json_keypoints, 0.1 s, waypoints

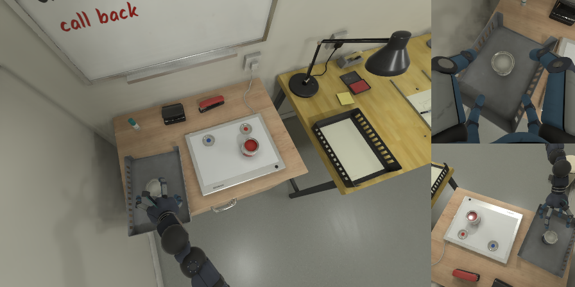R 387 166 161, 60 26 -75, -21 -86 -47, 121, tips 0 -69 146, 69 0 146, 0 68 147, -69 0 146. Camera 253 -18 901, 34 -11 -93, -32 -95 0
{"arm": {"points": [314.5, 134.3, 251.1, 401.5, 226.5, 193.7, 371.9, 105.4, 127.7], "thumb": [0.0, -68.7, 146.4], "index": [68.8, 0.0, 146.4], "middle": [0.2, 68.4, 146.5], "ring": [-68.5, 0.3, 146.5]}}

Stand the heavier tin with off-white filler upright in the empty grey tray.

{"done": true}
